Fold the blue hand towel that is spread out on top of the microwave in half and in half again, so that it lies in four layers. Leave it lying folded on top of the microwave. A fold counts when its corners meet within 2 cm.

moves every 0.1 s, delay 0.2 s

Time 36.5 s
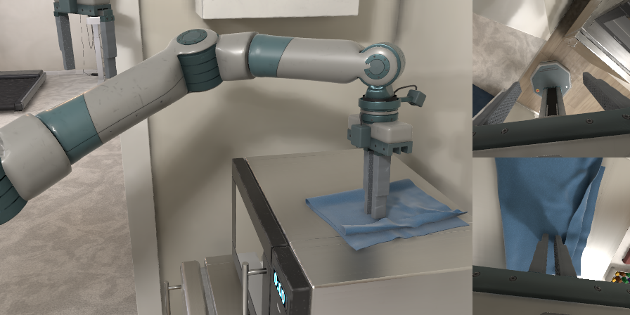C523 R565610439504599487529487405028e482547477 L419562513500600500583500444128e345511550

R503505487505500502517
R504503486
R504503486503500501517
R503502486
R502502487501500500500
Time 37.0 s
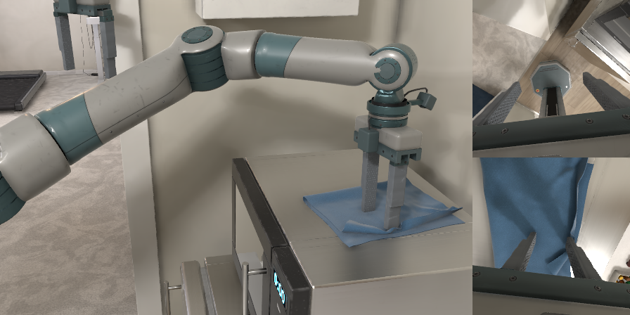C523 R566610434502600494530494405079e486545471 L420562513500600500583500444128e345511550

R501501490500500500500
hold
hold
hold
hold
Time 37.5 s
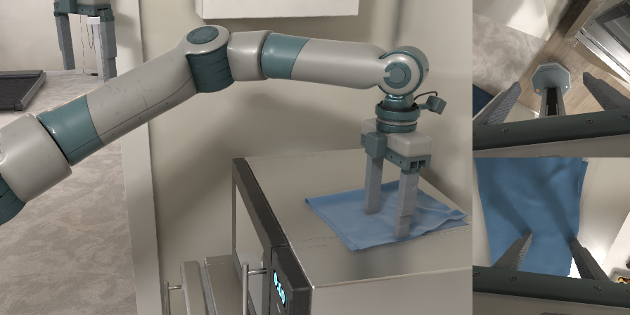C523 R567610431501600496530496405079e488545468 L420562513500600500583500444128e345511550

R502489501
R508477505499500499490
R518471513499499496475
R527473520500499494460
R535481526500499492469
R539488528500499492482
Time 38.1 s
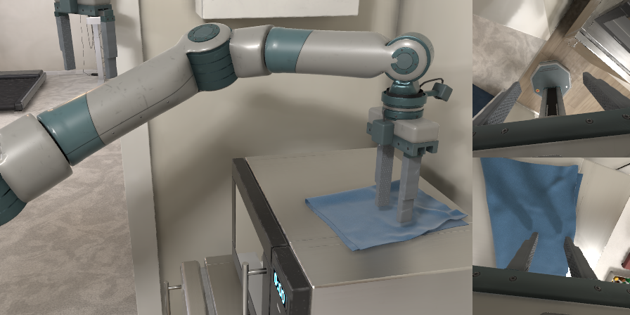C523 R572603434504600495530494405029e489543465 L420562513500600500583500444128e345511550

R541495529500498492500
R541501529500498492500
R539510527501499493500
R534518524501499494500
R524523517
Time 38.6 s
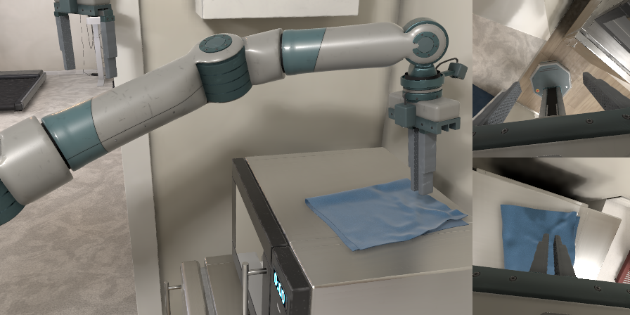C523 R590601446515599494531490406011e495549457 L420562513500600500583500444128e345511550

R513523509
R504516504
R499508501
hold
R497499499500500499500
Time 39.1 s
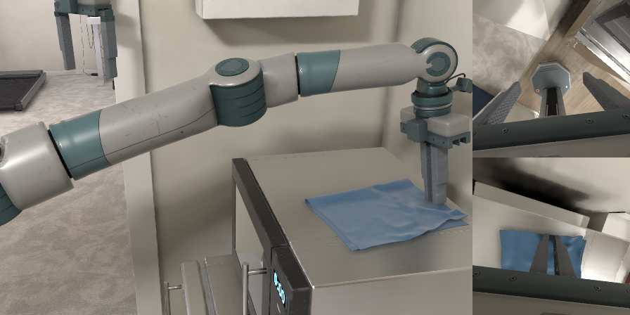C523 R597610451518598495531490406011e500556452 L420562513500600500583500444128e345511550

hold
hold
hold
R497500499
R497503500501500500500
R497504500
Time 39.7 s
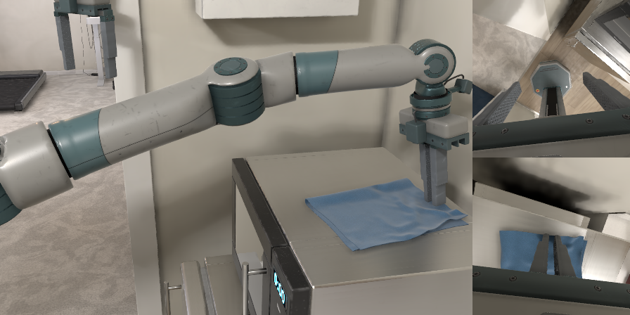C523 R597610451518598495531490406011e499555453 L420562513500600500583500444128e345511550

R497505500
R498504497501500501516
R500504494503500502500
R502504491504500502515
R502503488504500501500
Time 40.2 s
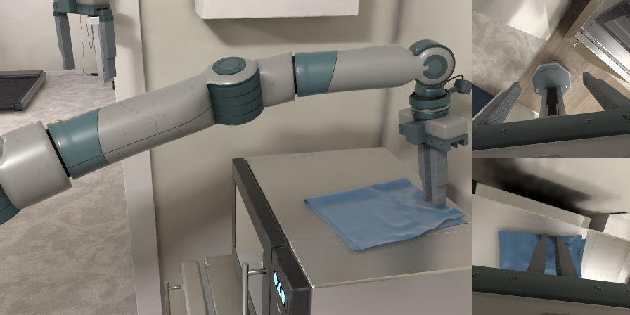C523 R596610451518598497532492405027e500556451 L419562513500600500583500444128e345511550

R502503488503500501515
R502502487
R502502488501500500515
R502502487
R502502488500500500515
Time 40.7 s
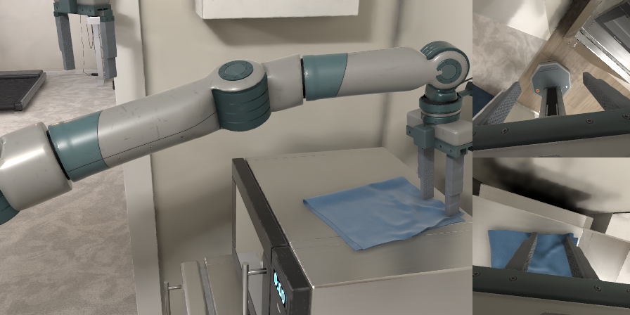C523 R598610447516599502532497405070e503556444 L420562513500600500583500444128e345511550

R502502487
R501502489
hold
hold
hold
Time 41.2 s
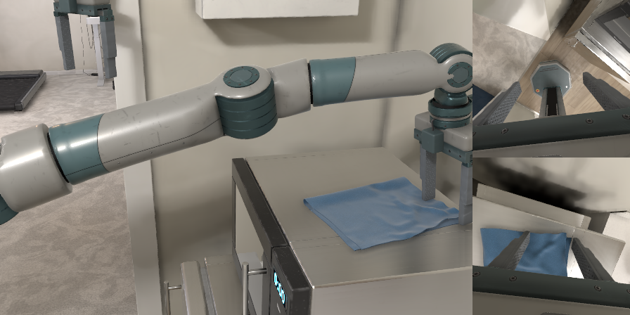C523 R599610443515599503532498405087e504557439 L420562513500600500583500444128e345511550

hold
R496491497499496499500
R494481495498492499500
R492478494497486499500
R490480495496481499503
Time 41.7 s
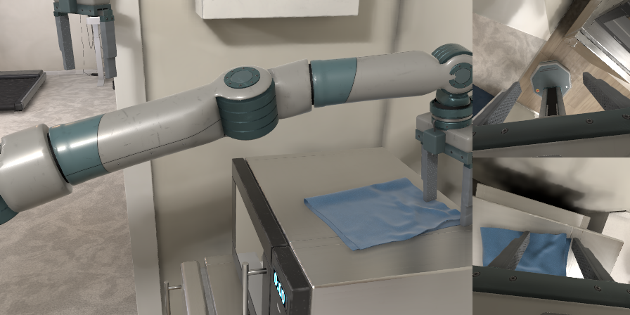C523 R599609442515599504533498406087e504555439 L420562513500600500583500444128e345511550

R489486494496477499500
R489489494496476500503
R490492492496476501500
R491493491496476501503
R491494490496476502500
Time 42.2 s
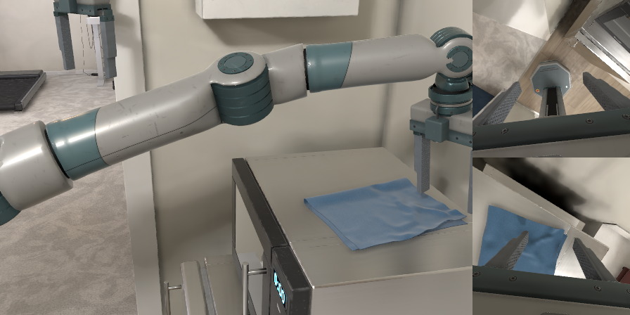C523 R596603440515599503559494419093e502550442 L420562513500600500583500444128e345511550

R491494490496476502503
R490494490496476502500
R490495490496476502503
R490496490496476502500
R490498490497476503500
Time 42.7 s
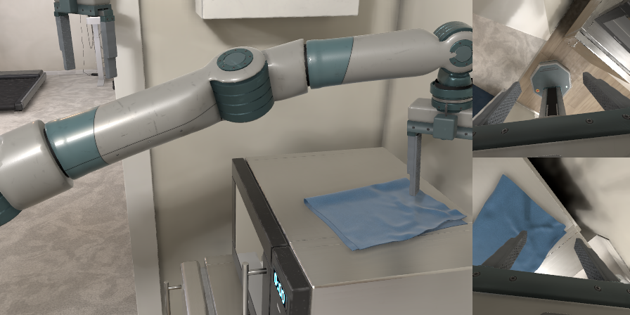C523 R594601436511599502583492445102e502549440 L420562513500600500583500444128e345511550

R491499489497476503500
R491500488497476503500
R492501489498476503500
R491502489498476503503
R491503490498476503500
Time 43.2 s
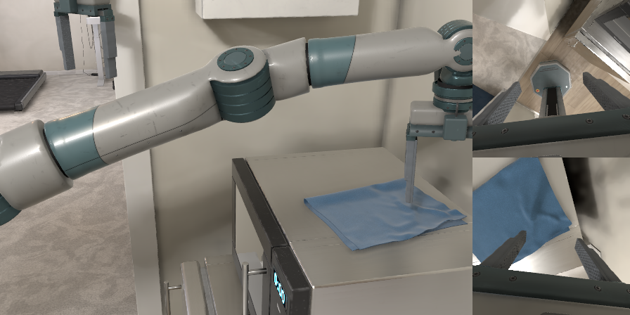C523 R591601431506600501598494481102e502549437 L420562513500600500583500444128e345511550

R492505491498476502500
R493507492498476503500
R494509494499477503500
R495513495499480503500
R496517496499484503500
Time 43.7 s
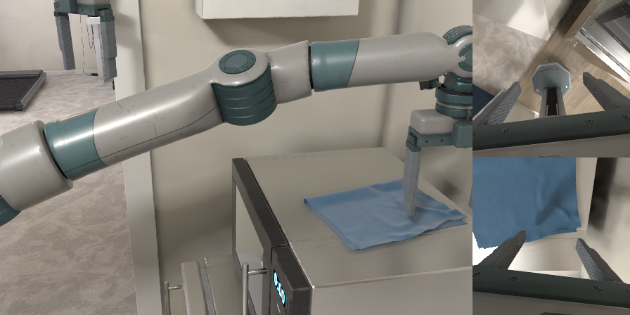C523 R589603428502600500599498513105e504550435 L420562513500600500583500444128e345511550

R496514497
hold
hold
hold
hold
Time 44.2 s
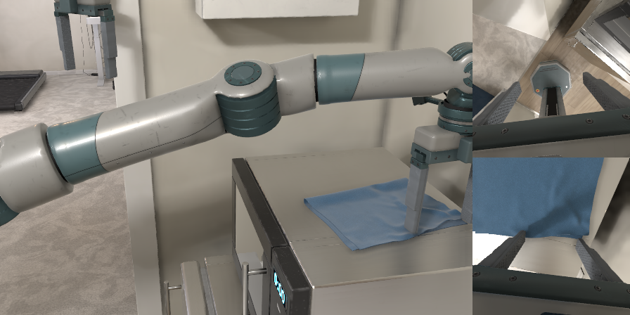C523 R589608427499600499595501530105e505553434 L420562513500600500583500444128e345511550

hold
hold
hold
R496499499
hold
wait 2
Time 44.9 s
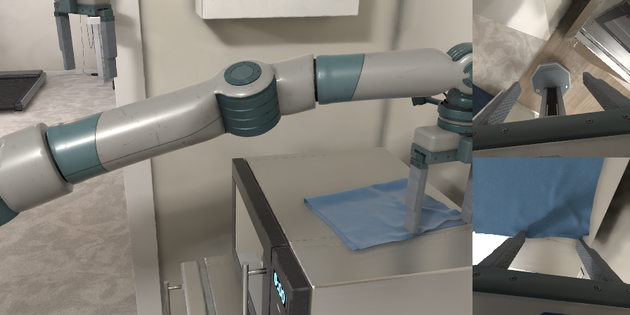C523 R589608427499600499596501530105e504553435 L420562513500600500583500444128e345511550

hold
R497503500501499500500
R496506501
hold
R497502501501500500500
hold
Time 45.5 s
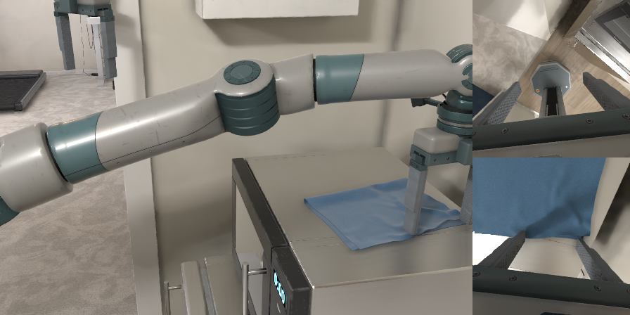C523 R588610427499600499595501530105e504553436 L420562513500600500583500444128e345511550

R497499500501500500497
R497499499500500500500
hold
hold
hold
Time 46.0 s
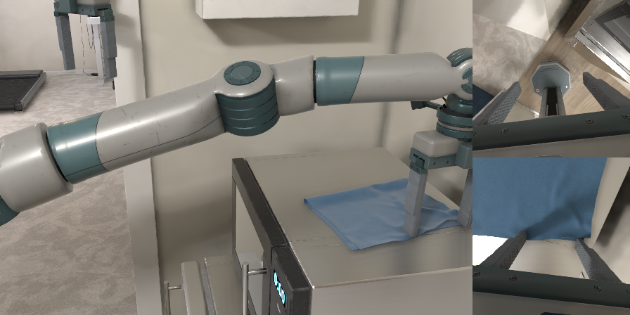C523 R588610427499600500595501530102e504553435 L420562513500600500583500444128e345511550

R497501500
R497504500500500500503
R497507500
R497508500
hold
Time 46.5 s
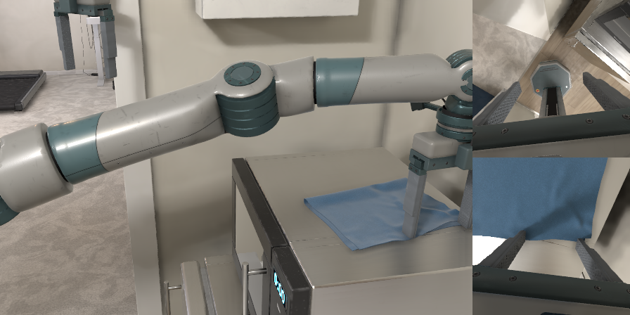C523 R588611427499600500595501530104e504554436 L419562513500600500583500444128e345511550

R498506499
R498505499500500501506
R497504498
R496504498499500501506
R494504497
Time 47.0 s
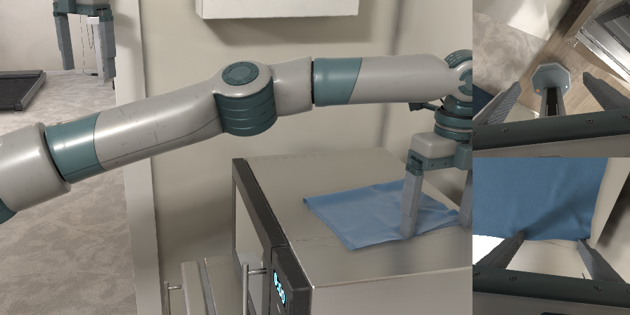C523 R588611427499600500595501530110e504554436 L419562513500600500583500444128e345511550

hold
hold
hold
R496504498
hold
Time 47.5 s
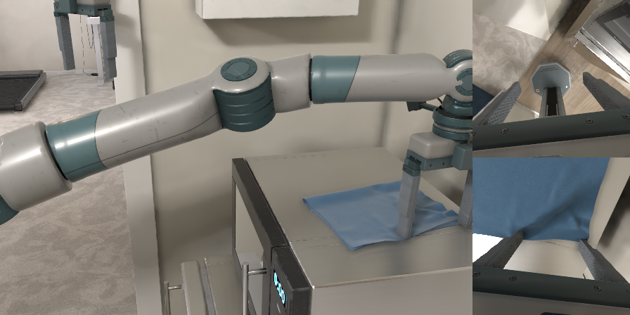C523 R587611427499600500595501531115e503553438 L420562513500600500583500444128e345511550

hold
R497503499
R496501498499501502500
R496500498499501503500
R496498499499501503497
R492489502
R487480508499500501490
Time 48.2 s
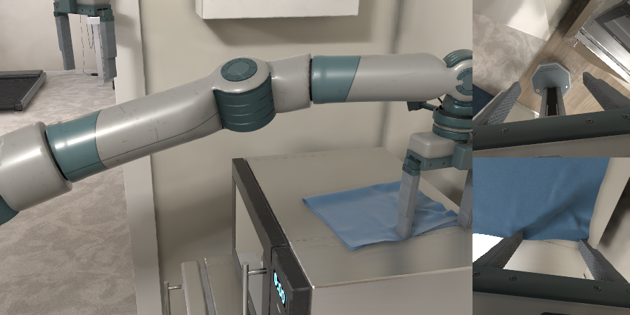C523 R587611427498600499595502530115e504553437 L420562513500600500583500444128e345511550

R477476517500500500490
R468479525500500499466
R460488530
R457497532500499498500
R463508527
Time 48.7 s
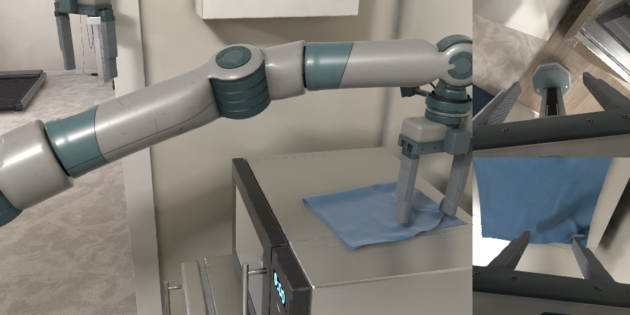C523 R580604433498600500595502530070e497545452 L420562513500600500583500444128e344511550

R472517520
R483518511
hold
hold
hold
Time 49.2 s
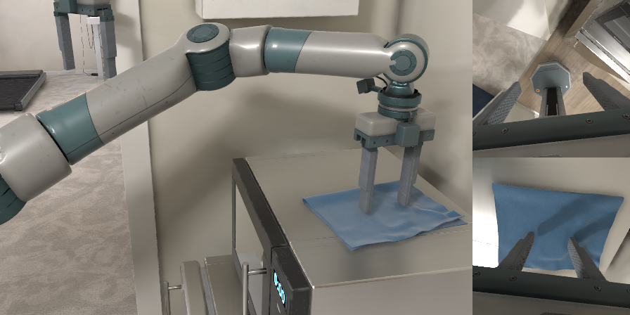C523 R568609442499600500595501530070e487544468 L420562513500600500583500444128e345511550

R498498500
R498498500
hold
hold
R499499499
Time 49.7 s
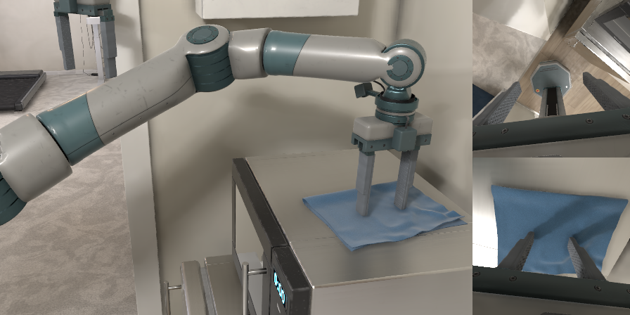C523 R568609442499600500595501531070e487544468 L420562513500600500583500444128e345511550

R500499499
hold
R499498500
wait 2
R498499500
R498501500501500499500
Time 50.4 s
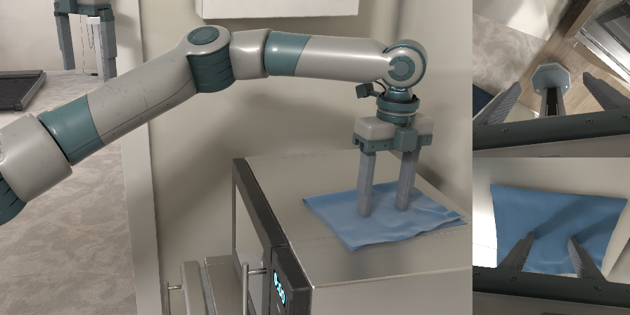C523 R568609442499600500595501530070e488544468 L420562513500600500583500444128e345511550

R498503499501502498500
R498504498500509498500
R497503497500516499500
R497503497500522500500
R497503497500524500500
R497504496500525500500
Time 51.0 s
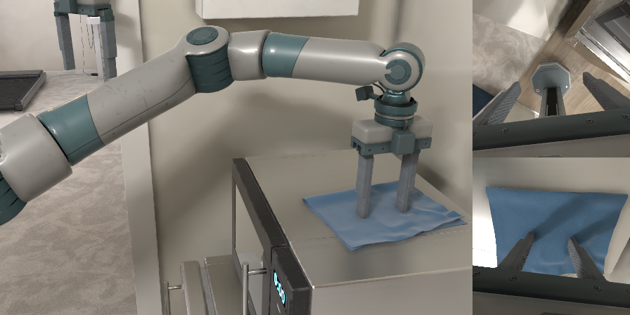C523 R568611442501600500598499520070e487545469 L420562513500600500583500444128e345511550

R497503496500525500500
R497502496500525500500
R497502495501525500500
R497502494500525500500
R496502493500525500500
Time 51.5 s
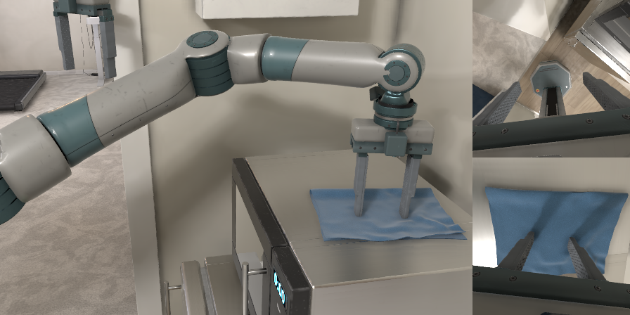C523 R567611440500600500598500481070e488547470 L420562513500600500583500444128e345511550

R496502493500525500500
R495502492500526500500
R495502491500526500500
R494502490500526500500
R494502489500525500500
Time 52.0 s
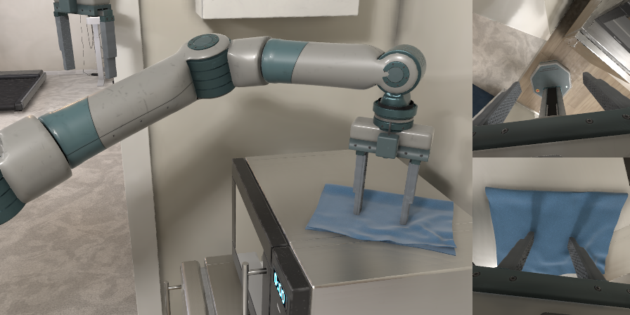C523 R566611438500600500587500451070e488549470 L420562513500600500583500444128e345511550

R494502488500525500500
R494502486500525500500
R493502485500525500500
R492502483500525500500
R491502482500525500500
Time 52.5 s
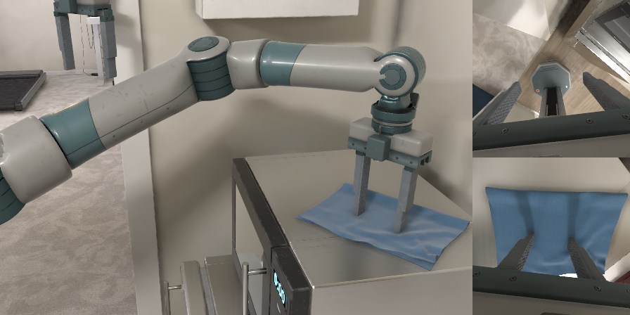C523 R564611433501600500561500421070e488550470 L420562513500600500583500444128e345511550

R491502480500525500500
R490502479500525500500
R489502477500525501500
R488502474500522501500
R487502470500515501500
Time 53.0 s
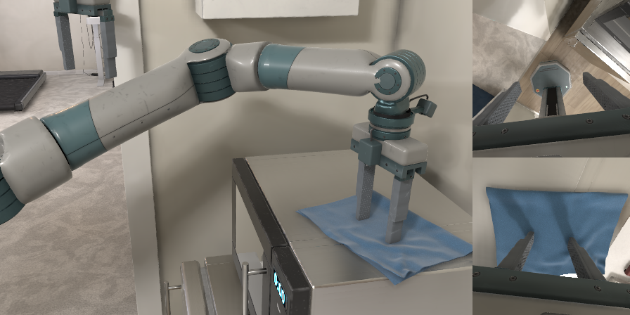C523 R561611425501600500529500404070e489551470 L420562513500600500583500444128e345511550

R487502470
R490502478
hold
R497502496500500500500
hold
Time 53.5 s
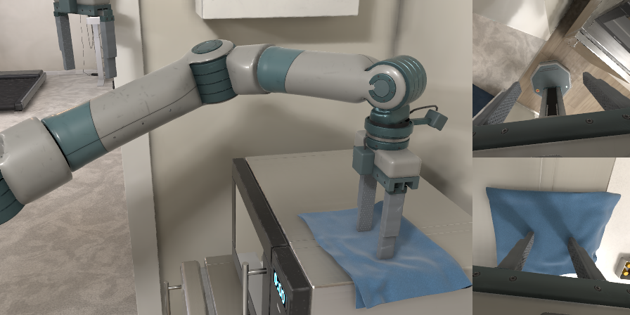C523 R558611416500600500517500401070e490550467 L420562513500600500583500444128e345511550

hold
hold
hold
hold
hold
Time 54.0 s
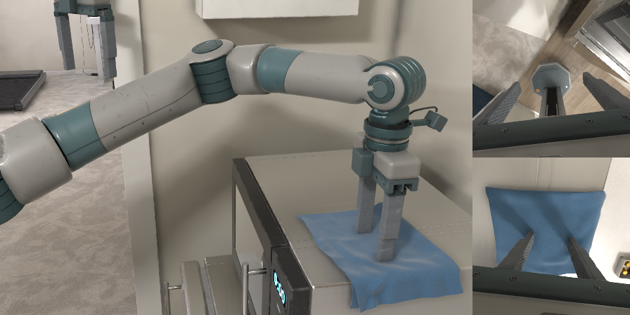C523 R558611416501600500517500401070e490550467 L420562513500600500583500444128e345511550

hold
hold
hold
R498502502
R497502505500500501500
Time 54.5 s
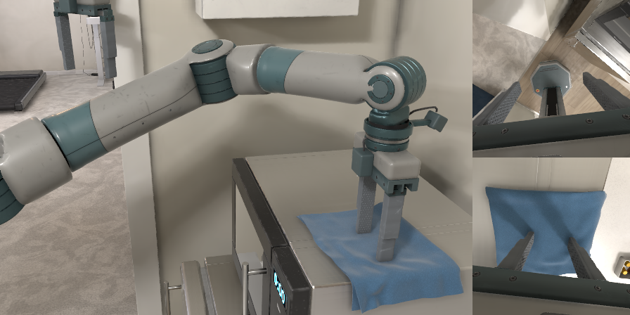C523 R558611416501600500517500401070e490550467 L420562513500600500583500444128e345511550

R497502509
R496502511
R497502510
hold
hold
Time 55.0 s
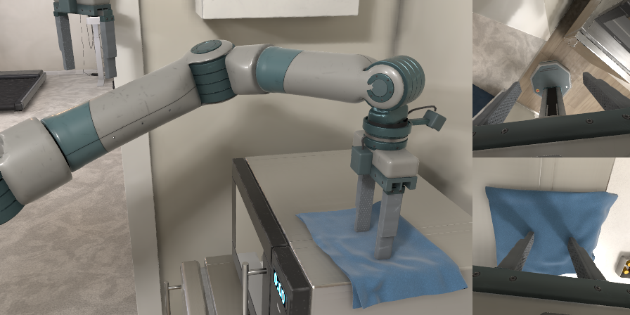C523 R557611418500600500516500401070e489551469 L420562513500600500583500444128e345511550

hold
hold
hold
hold
hold
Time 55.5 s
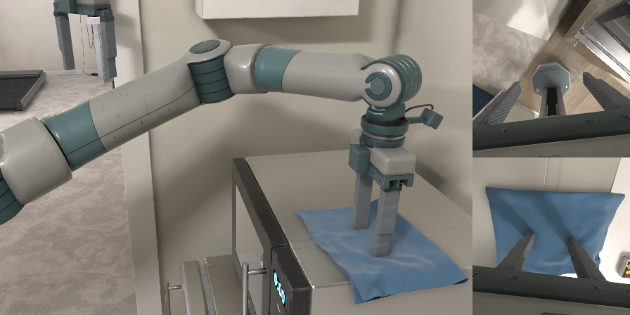C523 R557611419500600500516500401070e489551469 L420562513500600500583500444128e345511550

R499490499503499501500
R499478497506499501497
R500469492512499502500
R499467487517500503500
R500470482521500504500e514463438
R502474478523500504500e512461428
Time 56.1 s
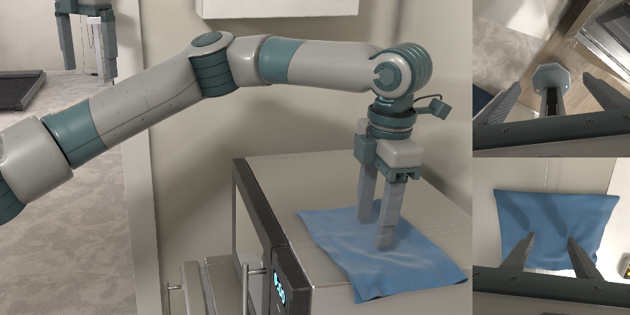C523 R557603417498599511517511402067e491544461 L420562513500600500583500444128e345511550

R504478475523499504500e509462419
R504482472523499503500e508469412
R505486471522499503500e506478407
R505491470522500503500e506491406
R505497469522500503500e508507407
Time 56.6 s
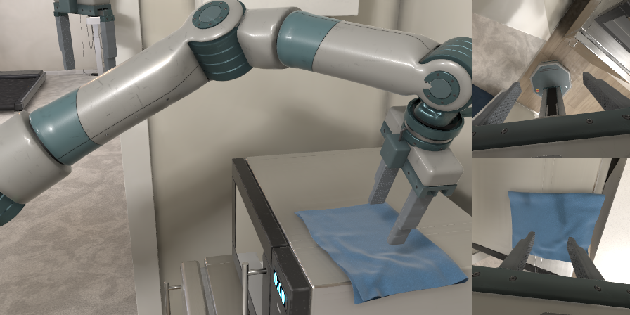C523 R559595407491590542516543411067e495529427 L420562513500600500583500444128e345511550

R505504469522500504500e508523410
R504512473523499504500e510538418
R504520477522499503500e510547430
R502532484517500502500e512547450
R501540490512500501500
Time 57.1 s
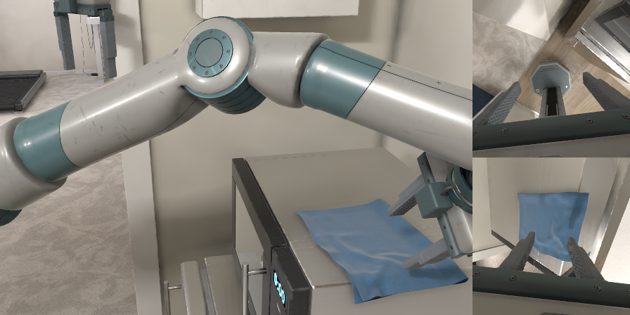C523 R562597395486572568513569429067e498537392 L420562513500600500583500444128e345511551

R499541497
R498535501
R497522502
R497511501
hold
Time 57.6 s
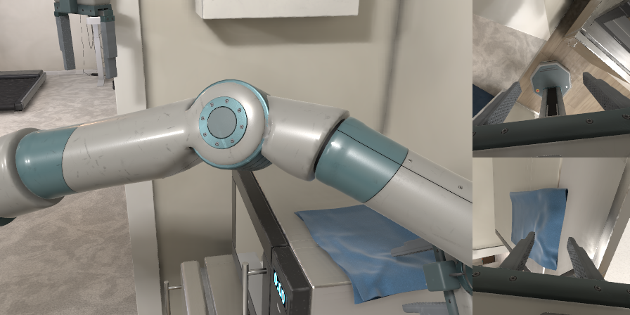C523 R563613393485564575513577437067e501549384 L420562513500600500583500444128e344511551

hold
hold
hold
hold
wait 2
R498498501
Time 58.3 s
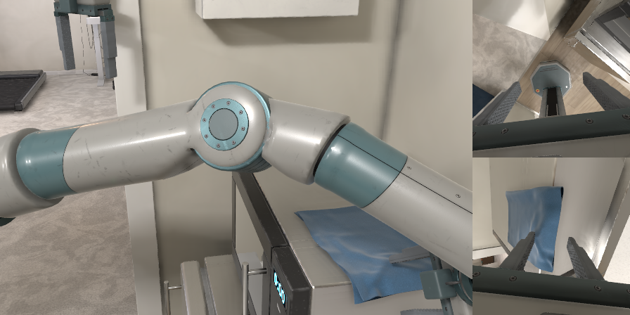C523 R563614393485564575513576437067e501549385 L420562513500600500583500444128e345511551

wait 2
R496498507500501500500
R494497514
R493495518
R494492517500500500500
R496489510
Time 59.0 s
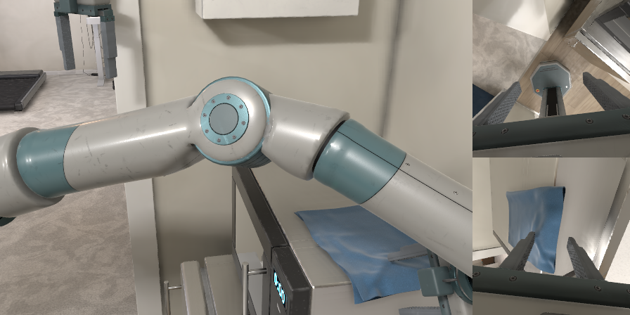C523 R562613397486564575512577437067e501545388 L420562513500600500583500444128e345511551

R498487503500500500492
R499486497
R499485494500500500475
R499487493
R499491493500500500478
